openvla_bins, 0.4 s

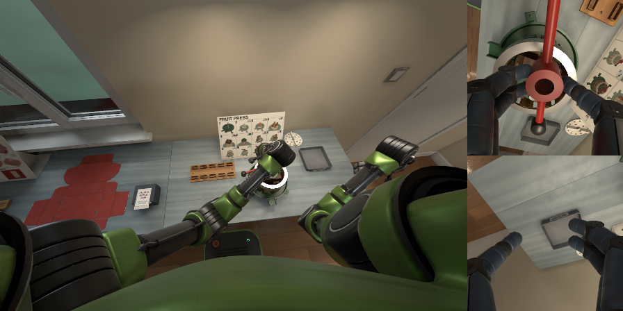R 591 72 699, 3 35 93, -98 -15 9, 55, tips 0 -37 145, 12 36 147, -12 36 147. L 139 52 767, 0 51 86, -37 -80 48, 31, tips 0 25 144, 12 -23 147, -12 -22 146. Base. Head -6 59. Camera 950, 0 -51 -86

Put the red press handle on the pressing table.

128 128 128 128 128 128 112 128 128 128 128 128 128 128 128 128 61 147 141 128 128 128 32 128 128 128 128 128 128 128 128 128 128 128 128 128 128
